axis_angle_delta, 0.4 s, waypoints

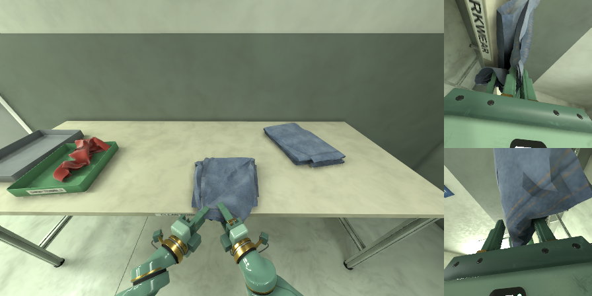R 450 3 848, 88 47 -7, -8 0 -100, 54. L 439 56 864, 84 -53 -14, 17 0 99, 9. Base. Head 0 37. Camera 172 0 1339, 80 0 -60, 0 -100 0

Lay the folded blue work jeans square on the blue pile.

right position: 1.0 -0.2 0.9; rotation: 0.01 1.00 0.00 7.7; gripper: 1.8
left position: 0.0 0.0 0.0; gripper: 0.8
base: 0.0 0.0 0.0
head: -0.1 0.1
